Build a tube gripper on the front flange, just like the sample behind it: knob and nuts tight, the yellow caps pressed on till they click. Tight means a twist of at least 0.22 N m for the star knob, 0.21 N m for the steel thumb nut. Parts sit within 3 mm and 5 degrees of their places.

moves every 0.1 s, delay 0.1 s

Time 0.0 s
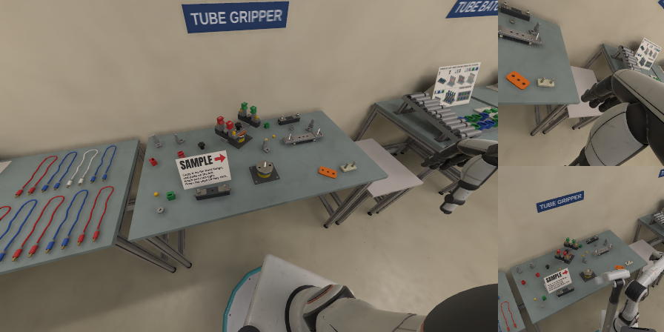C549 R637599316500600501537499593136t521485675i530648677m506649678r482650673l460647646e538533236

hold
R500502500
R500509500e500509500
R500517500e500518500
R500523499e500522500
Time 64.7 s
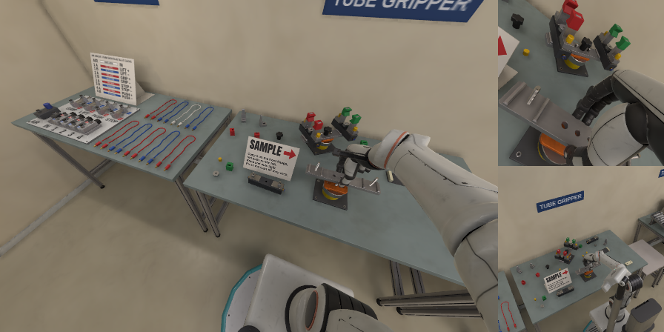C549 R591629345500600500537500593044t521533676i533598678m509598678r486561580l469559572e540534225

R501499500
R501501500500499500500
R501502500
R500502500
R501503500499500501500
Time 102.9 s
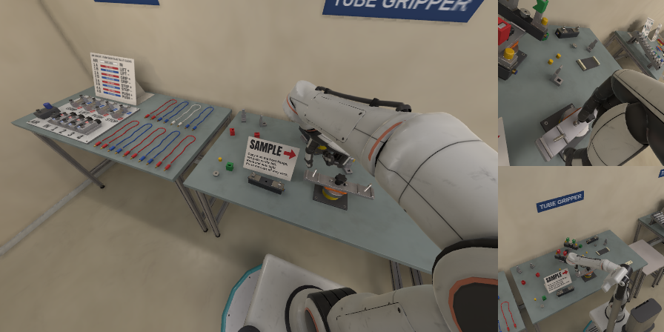C549 R566618352501600499598499519033t521529677i522604678m509561605r486557594l470556584e548532242

R468503503502458501500
R463505503502461501500
R454508502502466502500
R447511501501472502500
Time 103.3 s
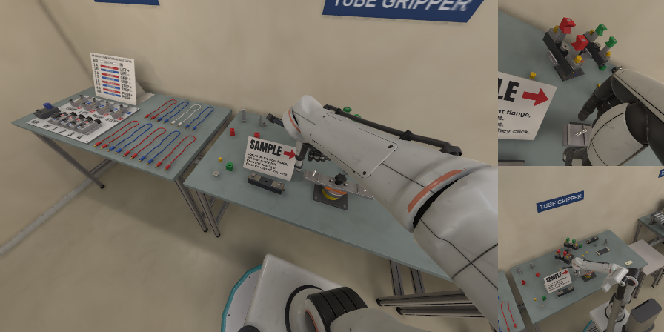C549 R552619354502600499568499573033t521529677i522604678m509561605r486557594l470556584e551533229

R448515500501481502500
R453519498501489502500
R462521496501495502500
R469523495
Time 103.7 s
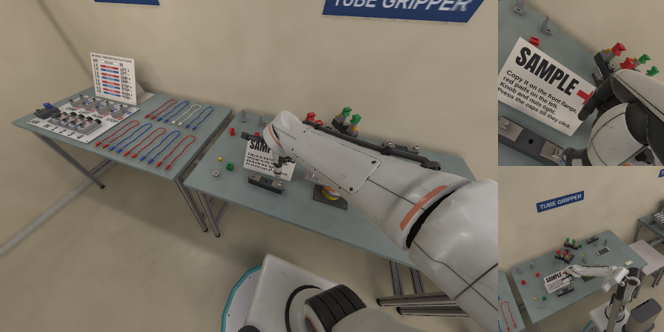C549 R531626354502600500542499591033t521529677i522604678m509561605r486557594l470556584e553533229

R479523496
R488522498
R496517500
R499510501
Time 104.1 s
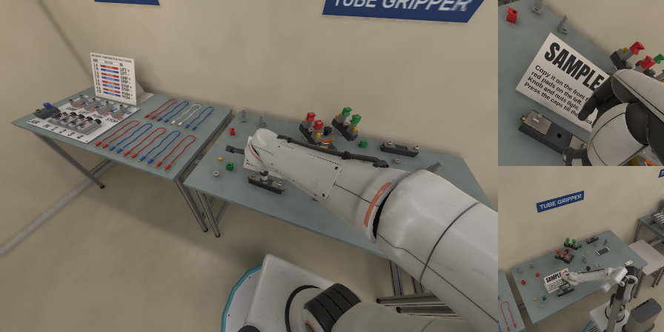C549 R521636353502600501541499591033t521529677i522604678m509561605r486557594l470556584e551532235

R501504500
hold
hold
hold
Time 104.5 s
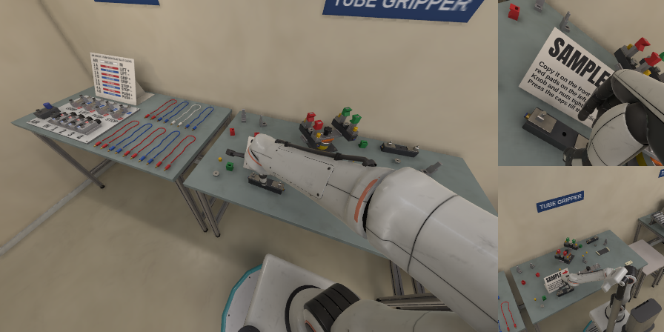C549 R520639353501600501541499591033t521529677i522604678m509561605r486557594l470556584e551532236

hold
Rt500495501i501507502m499500506
Rt500482503i501518503m498503527
Rt501472502i504532501m497531558
Rt500464497i510532497m499577561
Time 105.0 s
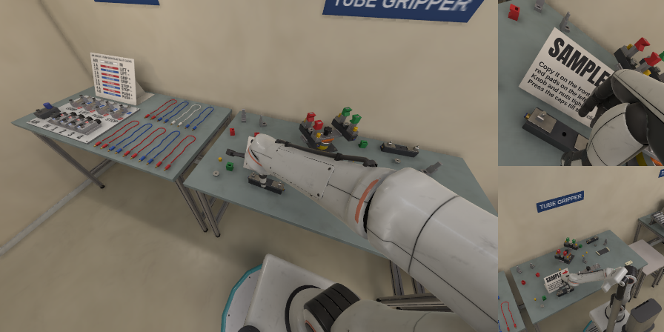C549 R520639353500600501541499591053t521516679i523619681m507562626r486557594l470556584e551532236

Rt500474496i505518497m501572538
Ri507511498m503545510
Ri504504500m502521500
Ri503503500
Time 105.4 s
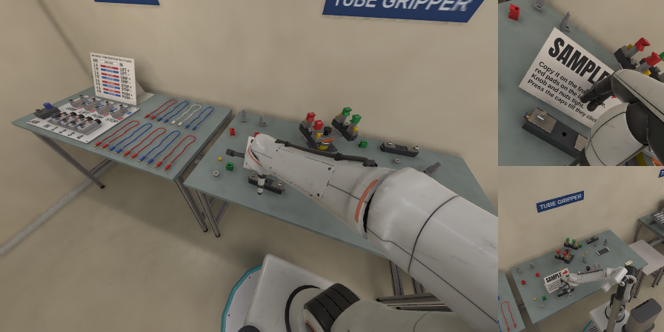C549 R520639353500600501541499591136t521485675i532647677m509640678r486557594l470556584e551532236

hold
hold
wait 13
Rt500509501i500492501m500495500
Rt500515501i500486501m500489500
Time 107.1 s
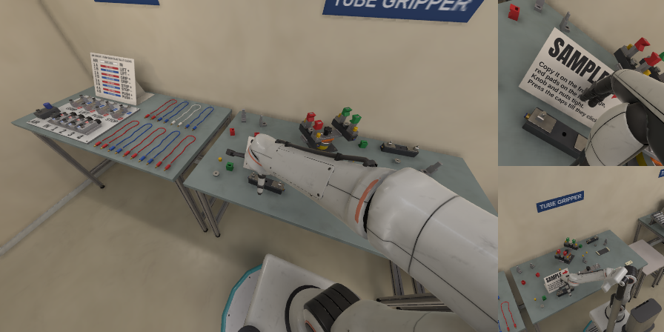C549 R520639353500600501541499591136t521484675i534648677m509649678r486557594l470556584e551532236

Rt500515501i500486501m500488500
Rt500512500i500488500m500488500
Rt500513500i500489500m500488500
Rt500513500i500489500m500488500
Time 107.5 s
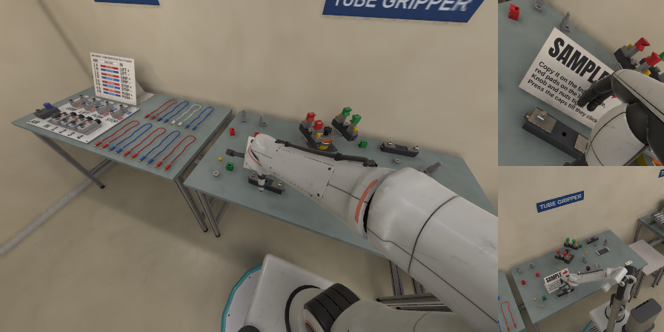C549 R520639353500600501541499591110t521502677i533631678m509635678r486557594l470556584e551532236

Rt500513500i500489500m500488500
Rt500511500i500489500m500488500
Rt500510500i500489500m500488500
Rt500509500i500490500m500488500
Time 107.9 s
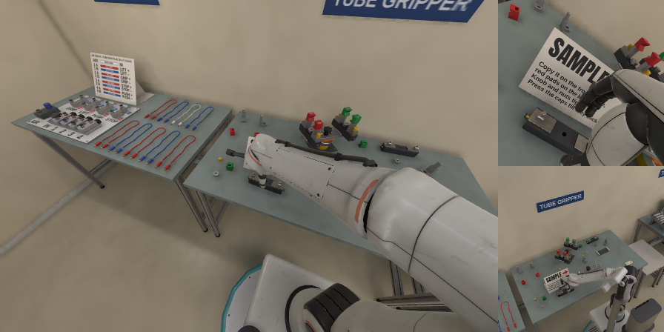C549 R520639353500600501541499591078t521518677i533616678m509619678r486557594l470556584e551532236

Rt500501500i500495500m500495500
Rt500502500i500497500m500495500
Rt500499500m500499500
Rt500508499i500495499m500496499r500500498l500500499
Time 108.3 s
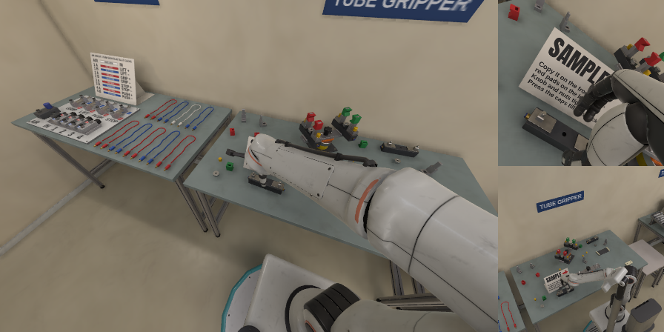C549 R520639353500600501541499591062t521524677i533607678m509609678r486557594l470556584e551532236

Rt500502500i500499500m500498500r500499500l500500501
Rt500506499i500497499m500496499r500500499l500500499
Rt500498500i500502500m500500501r500500501l500500501
hold
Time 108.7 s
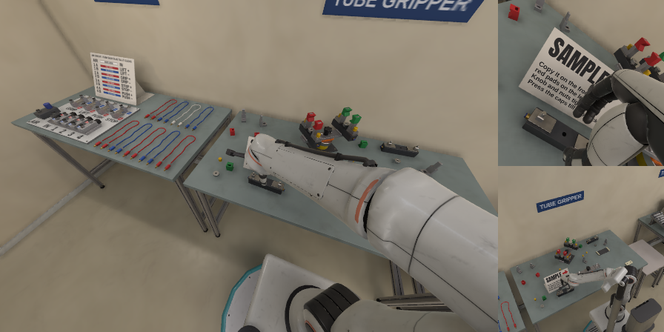C549 R520639353500600501541499591052t521530676i533603678m509604677r486557593l469556584e551532236

hold
R500505503l501500500
R500511506
R500519508500499501500
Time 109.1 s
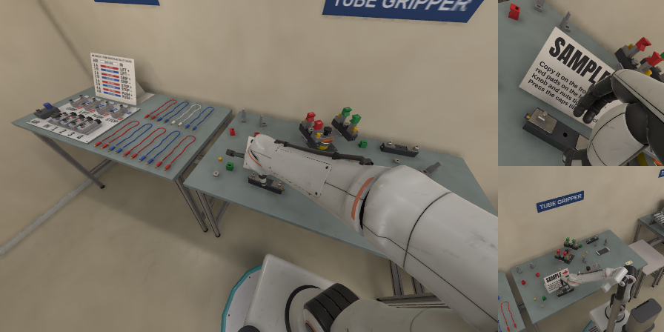C549 R520641354501600501541499591057t521527676i533605678m509606678r486557594l470556585e550532237

R501525506
R501526503
R501522500
R501514499
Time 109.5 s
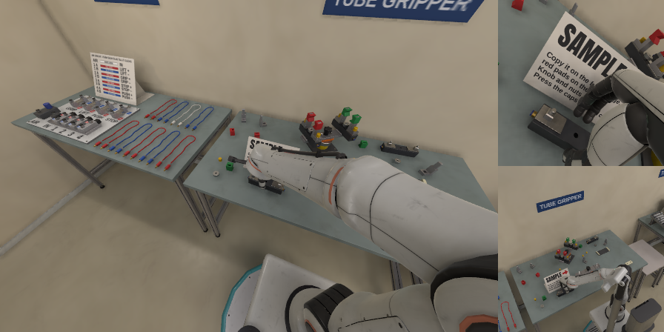C549 R520651357500600500540500592057t521527676i533605678m509606678r486557594l470556585e547532244

R501508498
hold
hold
hold
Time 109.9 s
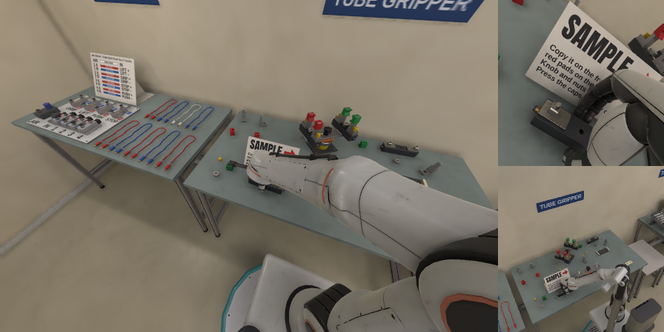C549 R520655356500600501540499591057t521527676i533605678m509606678r486557594l470556585e546532247

hold
R502500499t500502500i500498500m500496499
R502501499t500504500i500496500m500494499
Ri500496500m500495500
R501500499t500504500i500496500m500496500
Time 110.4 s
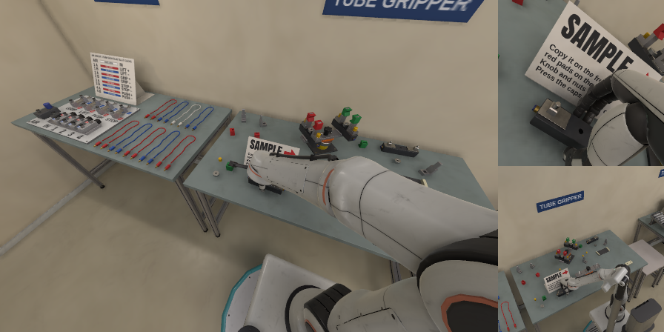C549 R520655356500600501540499592052t521529676i533603678m509602678r486557594l470556585e546532246

Ri500496500m500496500
R501499499t500503500i500496500m500495500
Rt500503500i500496500m500496500
Rt500503500i500496500m500496500
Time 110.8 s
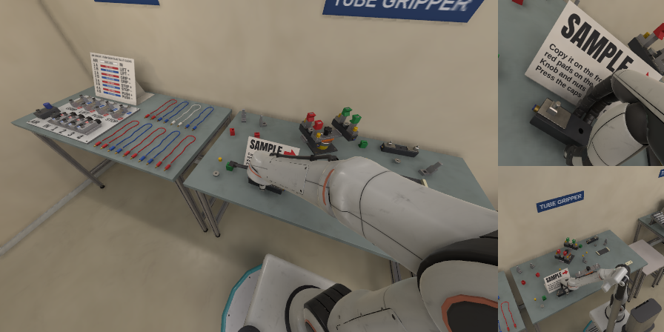C549 R520655356500600501540499592042t522534676i533598678m509596678r486557594l470556585e546532246

Rt500503500i500496500m501500500
Rt500504500i500496500m500501500
Rt500503500i500499500m500498500
Rt501513497i499494498m499492497r500501497l500500497
Rt502523494i499489497m499488496r500500496l501500496
Rt502526492i498488496m500487495r500500496
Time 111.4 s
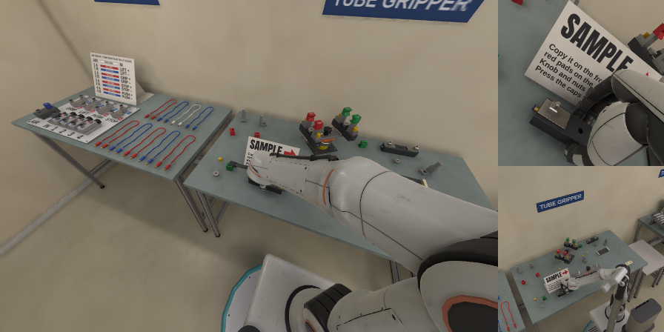C549 R520655356500600501540499591036t522537676i533594678m509594678r486557593l470556584e546532246

Rt502526493i498487497m500486496r500500496l501501496
Rr500500496
Rr500501496l500501497
Rm499487495r500501496l500501497
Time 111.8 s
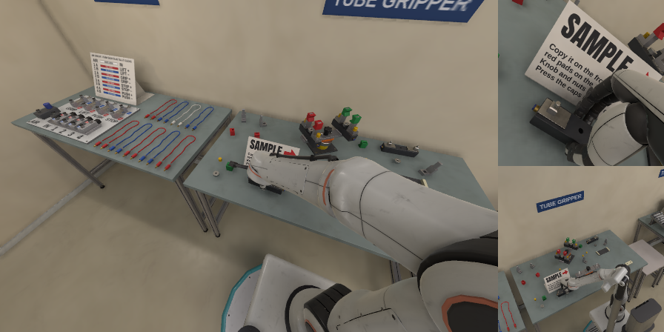C549 R520655356500600501540499592034t522538676i533593678m509593678r486557587l470557579e546532246

hold
Rr499501496l500501497
hold
Rr499501497l500501497
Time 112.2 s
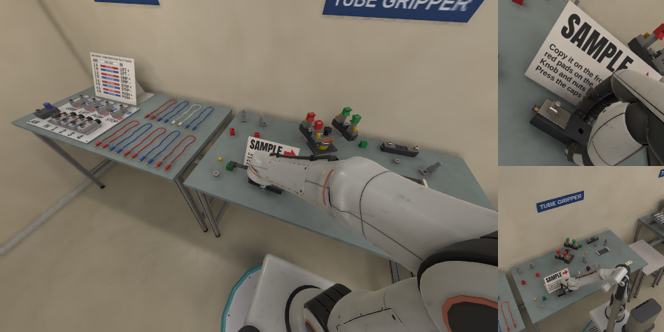C549 R520655356500600501540499592034t522538676i533593678m509593678r486558583l470558575e546532246

hold
Rr500502498l500501499
hold
hold
R501499499
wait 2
R502494499
